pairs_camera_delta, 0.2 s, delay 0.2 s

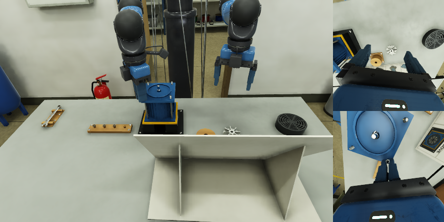R -83 -48 645, 6 77 63, 48 53 -70, 9. L 223 -94 661, 6 78 63, 92 20 -33, 94. Camera 525, -6 -78 -63

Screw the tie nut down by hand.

R: position x=-1 y=-2 z=+3 rotation rx=+1.1 ry=+17.9 rz=+14.6 grip=-2 | L: position x=+1 y=+0 z=+0
